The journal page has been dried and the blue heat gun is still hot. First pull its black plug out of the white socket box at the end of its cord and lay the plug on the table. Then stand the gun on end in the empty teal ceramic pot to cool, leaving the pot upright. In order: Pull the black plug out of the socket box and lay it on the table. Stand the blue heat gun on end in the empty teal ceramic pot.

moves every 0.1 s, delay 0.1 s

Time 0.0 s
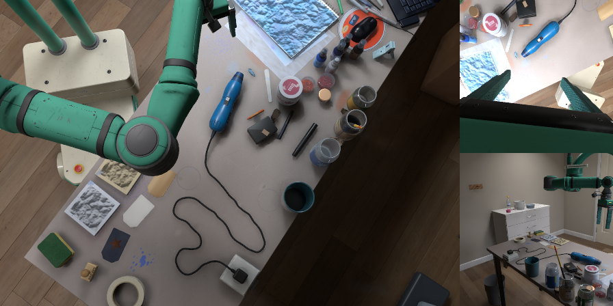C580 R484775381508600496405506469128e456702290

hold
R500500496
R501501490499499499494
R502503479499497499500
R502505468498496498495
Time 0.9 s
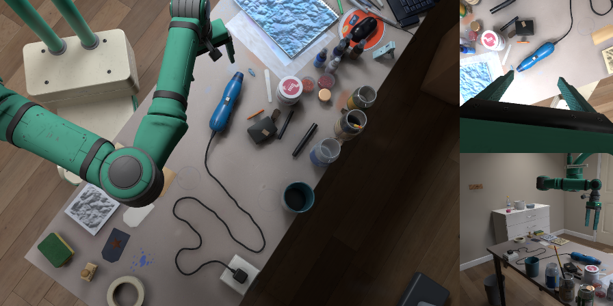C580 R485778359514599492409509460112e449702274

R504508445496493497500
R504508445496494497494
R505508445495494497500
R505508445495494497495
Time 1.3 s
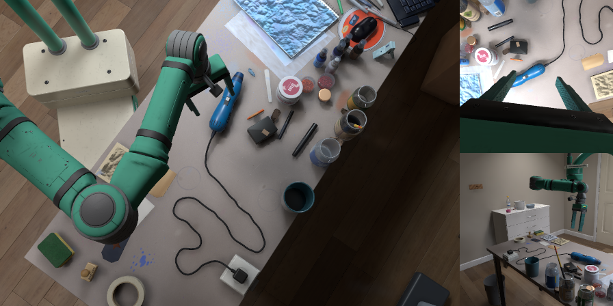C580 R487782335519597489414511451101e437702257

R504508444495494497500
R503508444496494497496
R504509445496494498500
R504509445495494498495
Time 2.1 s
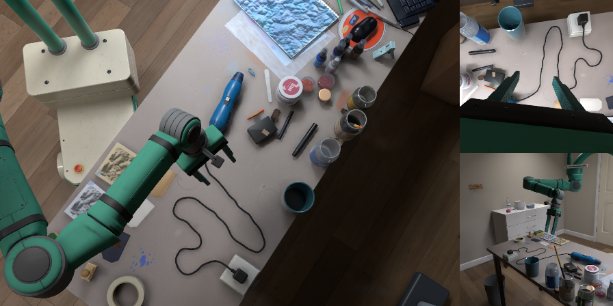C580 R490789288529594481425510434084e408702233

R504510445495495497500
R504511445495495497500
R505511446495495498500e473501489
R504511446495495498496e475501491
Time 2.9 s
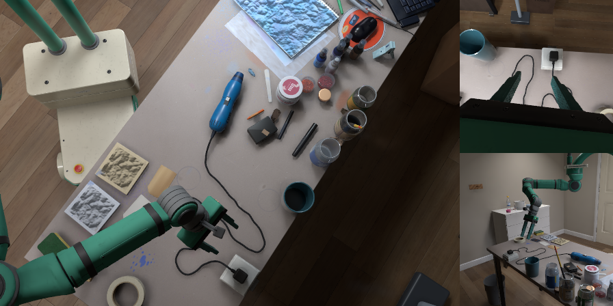C580 R493800242538589474437504422077e384705223

R504512450496496498500e485508496
R503512455496497498500e488507497
R502509465497497498500
R501506477498498499500
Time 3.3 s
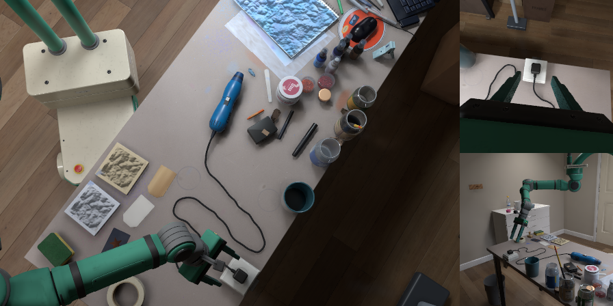C580 R495805221541586471442501419077e378708221

R501502488
R501501496
R500500500
hold
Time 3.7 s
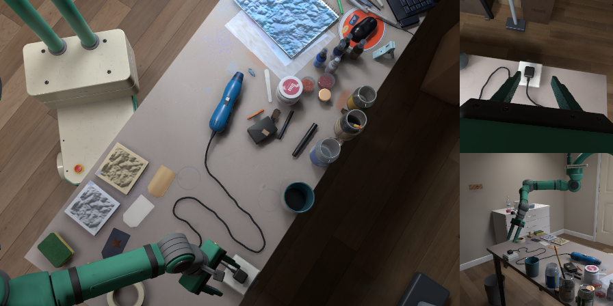C580 R495806216542586471443500418077e376709220

hold
hold
R502504501500500500496
R505509501500500500489
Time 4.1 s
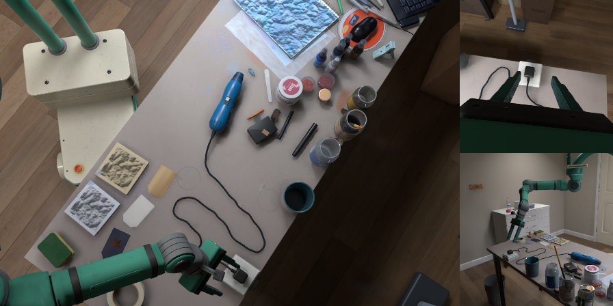C580 R495806216542586471443500418077e376710220

R510517502
R514523502499501500495
R515526502
R513526500500501500500
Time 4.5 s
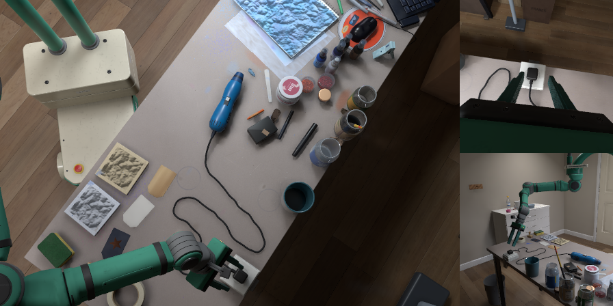C580 R500814217542586470442500418061e381715222

R511523498e513515505
R509520497e511512504
R506516497
R503511497500501500503
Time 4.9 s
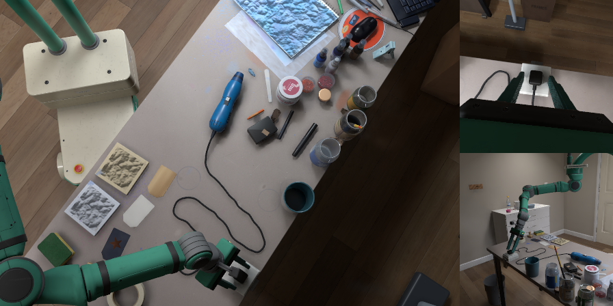C580 R504824217541586470442500419061e387722224

R502505498
R501502500500500500496
hold
R500500500500500499460
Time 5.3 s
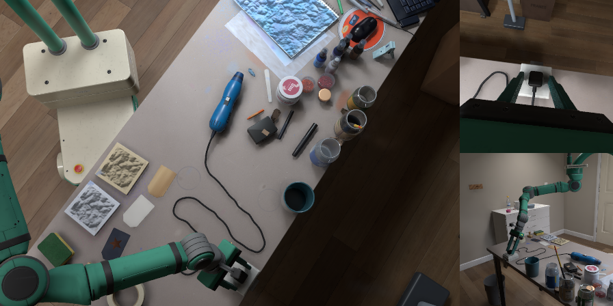C580 R505826216541586470441500419060e388724224

R500500500500500499460
R499500499499500500467
hold
hold
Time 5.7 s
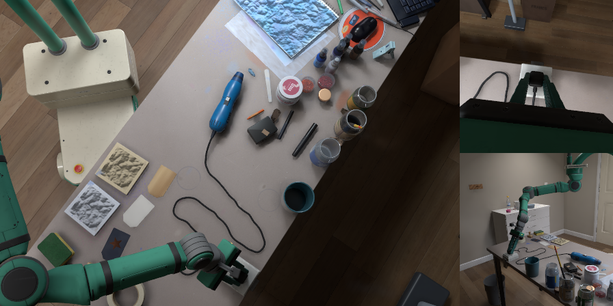C580 R505826216542586470442500419033e388725224

R500500500
hold
R499500499
hold
R499499499
R499494498
R499487498
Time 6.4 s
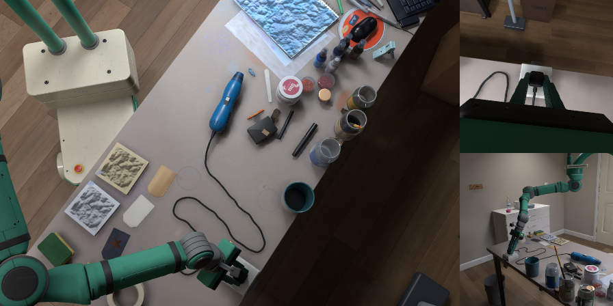C580 R505826216542586470442500419033e388725224

R499477499
R499470499
R499473499
R500483500e499486499
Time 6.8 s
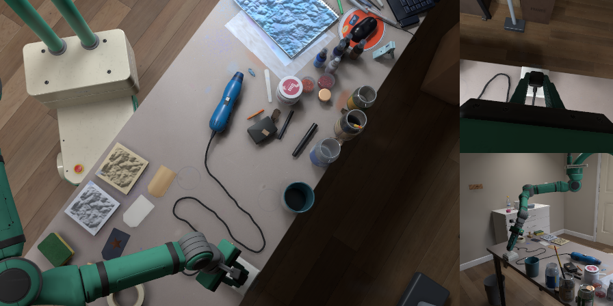C580 R505818216542585469442500419033e387720223

R500491499
hold
hold
hold
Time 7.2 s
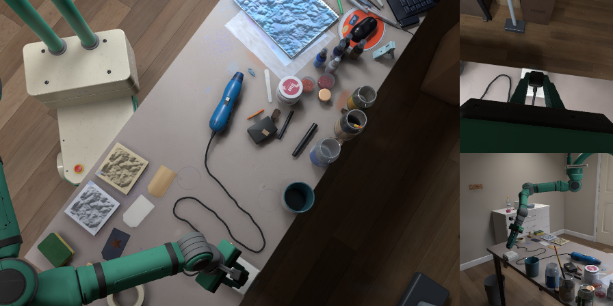C580 R505814216542586470442500419033e386717223

hold
R495500498501501500500
R489499496501502500500
R479499492500504500500
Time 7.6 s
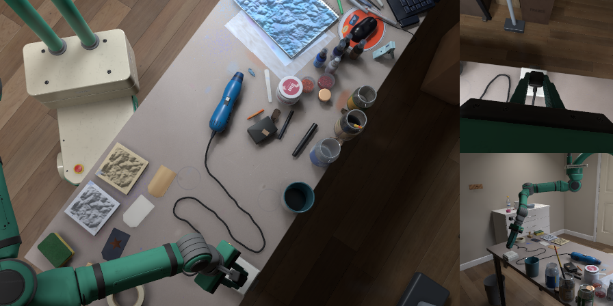C580 R503814215541586470441500420033e386717223

R471499488500507501500
R463499484500508501500e472495493
R459501483500509500500e469495493
R460507483500509500500
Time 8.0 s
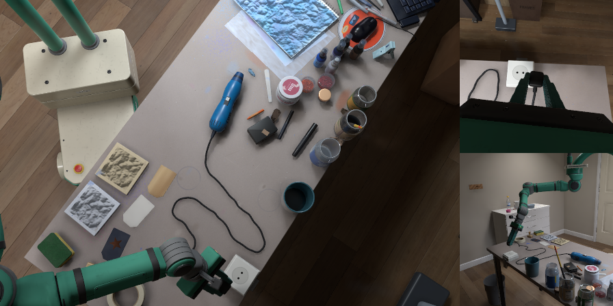C580 R490814210538586466433500426033e376716221

R467515486500507500500
R477522491500505500500
R486525494500503501500
R494525497
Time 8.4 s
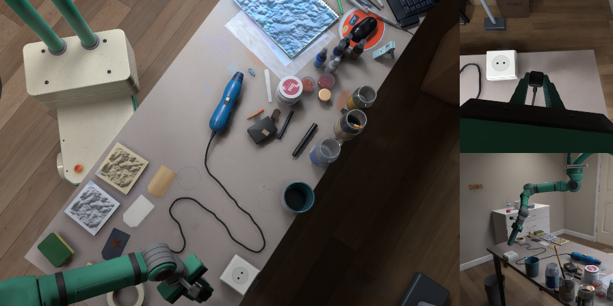C580 R478821205535586462426500432033e366719219

R498523499e503514502
R499518500e503511501
R500513500500500499529e501509501
hold
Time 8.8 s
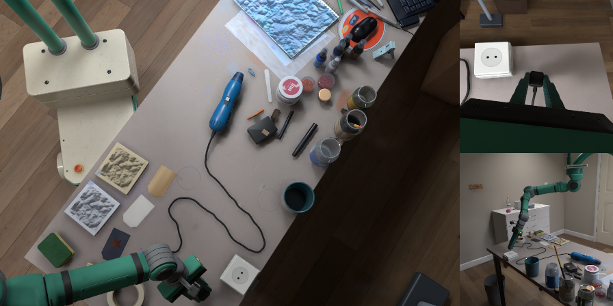C580 R477830204534586462426500433034e366725220

R500502500
hold
hold
hold
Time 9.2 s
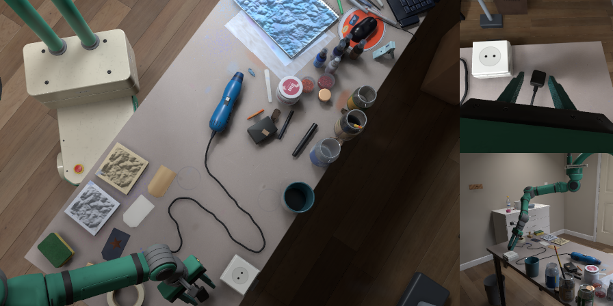C580 R477831204535586462426500433062e366727220

hold
hold
hold
R498500496
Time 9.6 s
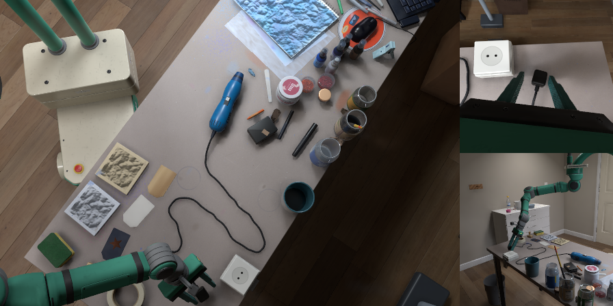C580 R477831204535586462426500433062e366727220

hold
hold
hold
R500493502
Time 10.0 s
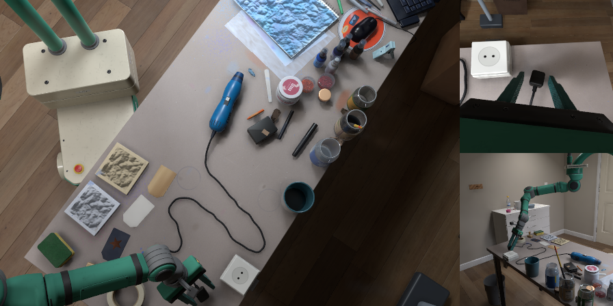C580 R476831203535586462426500433062e366727220

R499486504
R496474505
R495465508500499501503e494473497
R496460516500496502500e496465498
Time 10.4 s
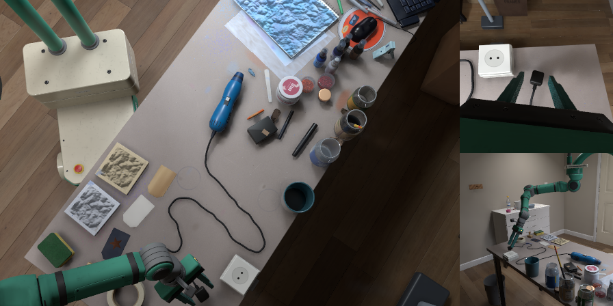C580 R475823205535586462426500433063e364723219

R498461526501491504507
R500469538502485506500
R503478549502479508506
R506486556502475508500e515472504
